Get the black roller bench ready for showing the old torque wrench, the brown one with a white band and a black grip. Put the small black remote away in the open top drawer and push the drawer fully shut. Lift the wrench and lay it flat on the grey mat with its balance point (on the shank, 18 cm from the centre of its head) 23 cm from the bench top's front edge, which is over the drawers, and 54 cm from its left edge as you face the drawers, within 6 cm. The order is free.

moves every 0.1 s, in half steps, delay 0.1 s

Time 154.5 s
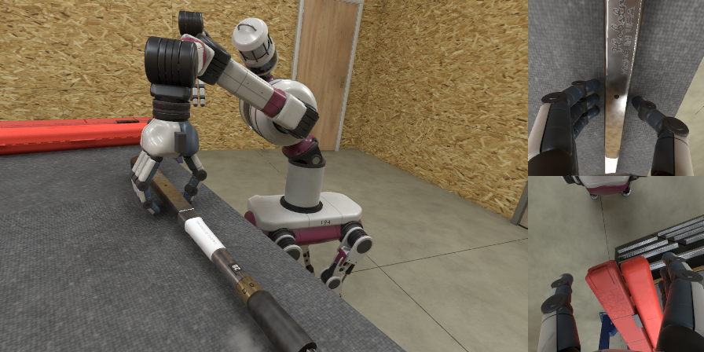C520 R441532517503600500532499405126t500425645i523574647m500574647r477574647e429482595 L462559377496600496582506557048t500533645i523468647m500468647r477468646e463500458

hold
Lt500500501
hold
hold
L500500500
hold
L500498500
Lt500501500
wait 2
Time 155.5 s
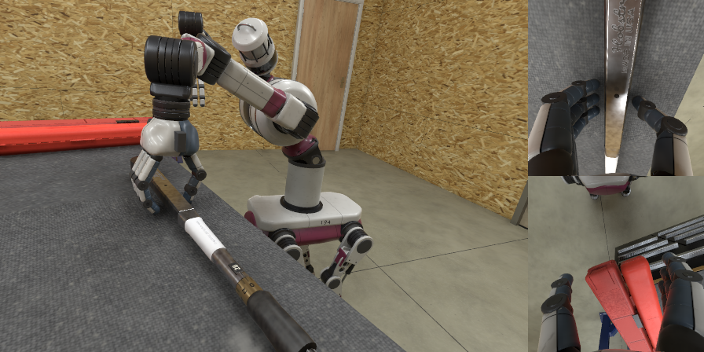C520 R441532517503600500532499405126t500425645i523574647m500574647r477574647e429482595 L462559377496600496582506557048t500534645i523468647m500468647r477468646e463500458

L500502500t500494500i500506500m500505500r500505501
L500504500
Lm500505500r500505500
Lt500494500i500506500m500505500r500506500
Lt500494500i500506500m500505500r500506500
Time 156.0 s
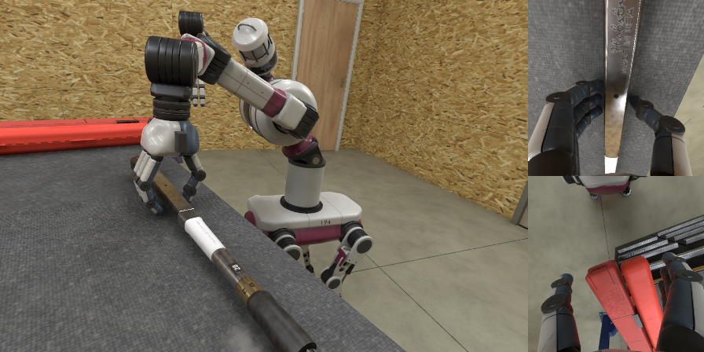C520 R441532517503600500532499405126t500425645i523574647m500574647r477574647e429482595 L462559377496600496582506557040t500530646i523474647m500473647r477473647e463500458

Lt500494500i500506500m500505500r500506500
Lt500493499i500506500m500505500r500506500
Lt500493499i500506500m500505500r500506500
Lt500493499i500506500m500505500r500506500
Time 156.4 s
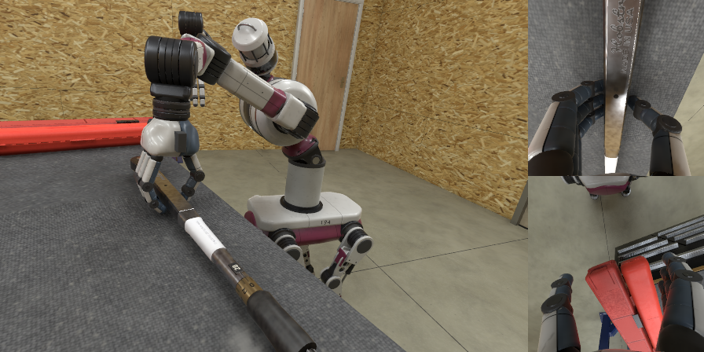C520 R441532517503600500532499405126t500425645i523574647m500574647r477574647e429482595 L462559377496600496582505557029t500525646i523480647m500478647r477480647e463500458

Lt500494500i500500499m500505500r500503500
Lt500494500i500499499m500505500r500501499
Lt500494500m500501500r500500499
Lt500493498i500505499m500504499r500506498
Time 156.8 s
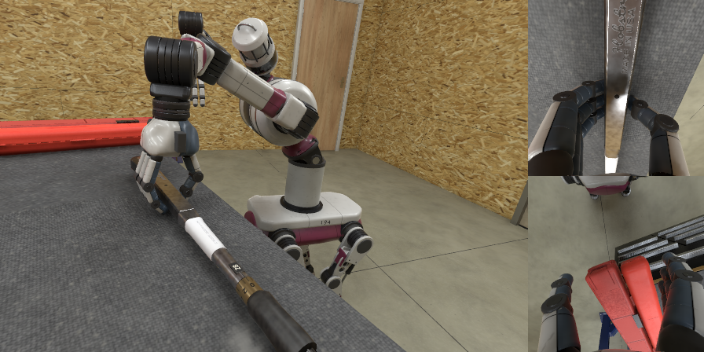C520 R441532517503600500532499405126t500425645i523574647m500574647r477574647e429482595 L462559377496600496582505557022t500522646i523481647m500482647r477482647e463500458

Lt500482492i500512496m500510496r500513496
Lt500471485i500518494m500517493r500519493
Lt500468483i500517494m500517493r500519493
hold
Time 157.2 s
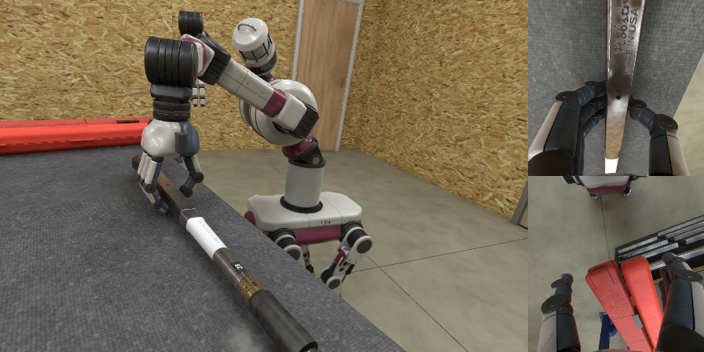C520 R441532517503600500532499405126t500425645i523574647m500574647r477574647e429482595 L462560377497600497582505557014t500518644i523487645m500487645r477487646e463500457

Lm500511496
Lt500479489i500510497m500508498
L500488500m500509497r500508498
Lt500480489
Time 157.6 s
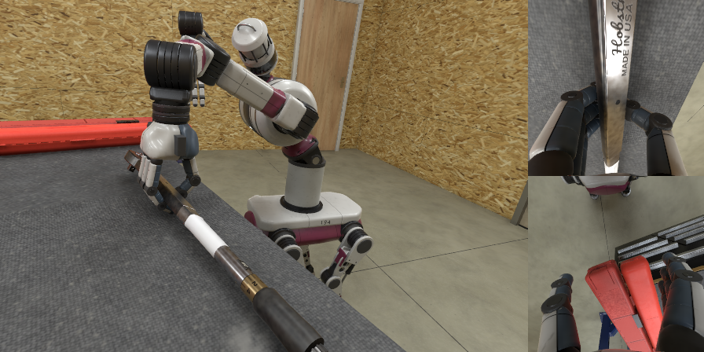C520 R441532517503600500532499405126t500425645i523574647m500574647r477574647e429482595 L462560377496600497582505557000t500508641i523494643m500494643r477495643e463500457

L500484500t500479487i500510496m500510496r500509497
L500482502
L500478502t500478487i500511496
L500476502m500510496
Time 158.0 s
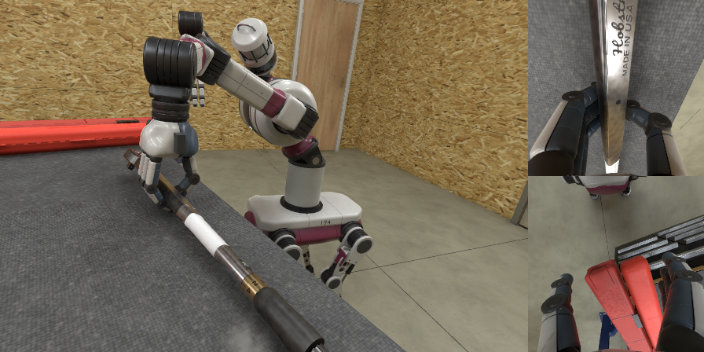C520 R440532517503600500532499405126t500425645i523574647m500574647r477574647e429482595 L462559377496600496582505558000t500508642i523494644m500494643r477496644e463500458

L502476502
L502476502
L500476502
L500468502
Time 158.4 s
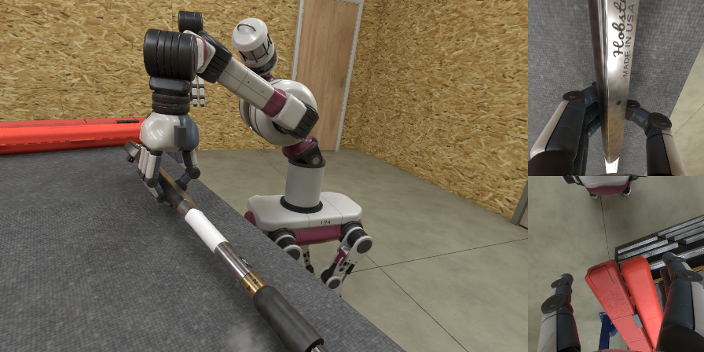C520 R440532517503600500532499405126t500425645i523574647m500574647r477574647e429482595 L462556377496600497582506558000t500508642i523495644m500494644r477496644e464498458

L502472502
L502478502498502500500
Lm500511495r500510496
L500488502
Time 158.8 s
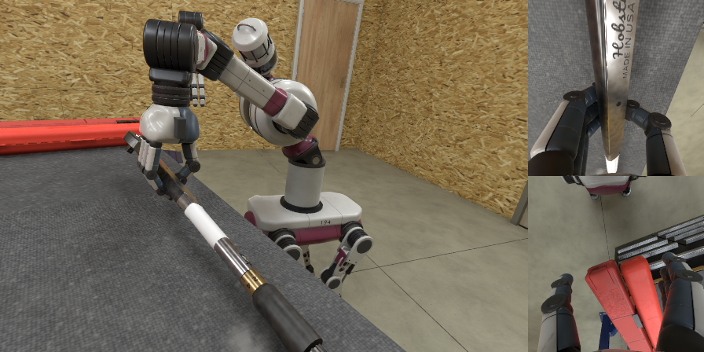C520 R440532517503600500532499405126t500425645i523574647m500574647r477574647e429482595 L462553376496600496582506557000t500508642i523496643m500494644r477495644e465497458

hold
hold
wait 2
L501490504
hold
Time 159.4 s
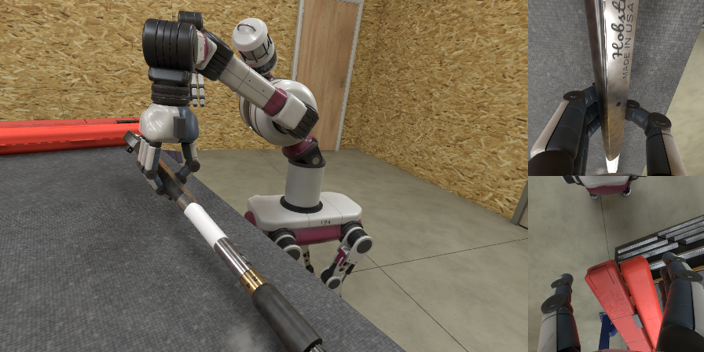C520 R440532517503600500532499405126t500425645i523574647m500574647r477574647e429482595 L462553376496600496582506557000t500508642i523496643m500494644r477495644e465497458

L499488504
hold
hold
L502488502
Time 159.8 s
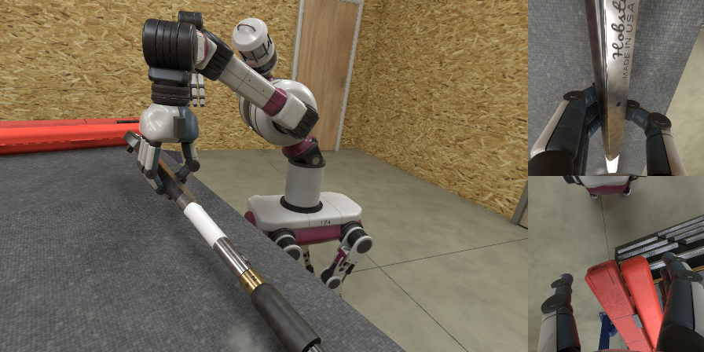C520 R440532517503600500532499405126t500425645i523574647m500574647r477574647e429482595 L462553377496600496582506557000t500508642i523496643m500494644r477495644e465497458

L502486502
L502484502498500500500
L502484502496500497500
L501484504
L499484504496500497500
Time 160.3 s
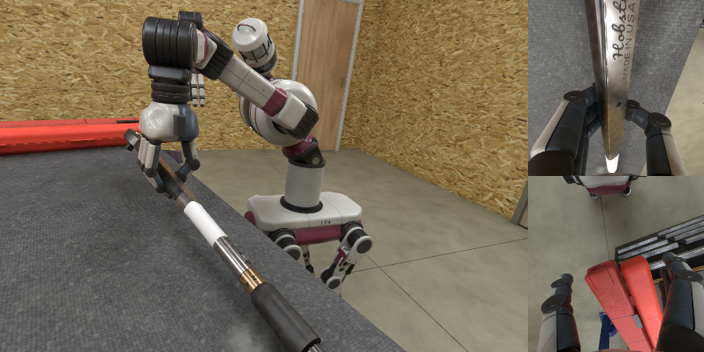C520 R440532517503600501532500405126t500425645i523574647m500574647r477574647e429482595 L462553377496600496582505557000t500508642i523496643m500494644r477495644e465497458

L500482502494500497500
L500480502t500478487i500507497m500512495r500512495
L501482504496502499500
L502484502496502499500
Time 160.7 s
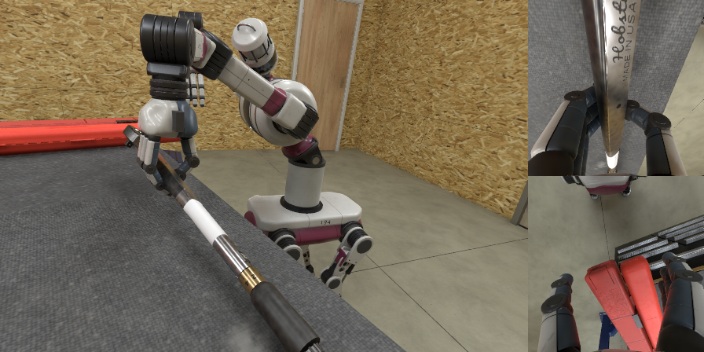C520 R440532517503600501532499405126t500425645i523574647m500574647r477574647e429482595 L462551377498600493582505557000t500507642i523497643m500494644r477495645e464496460

L500484502
L500486502r500514494
hold
hold
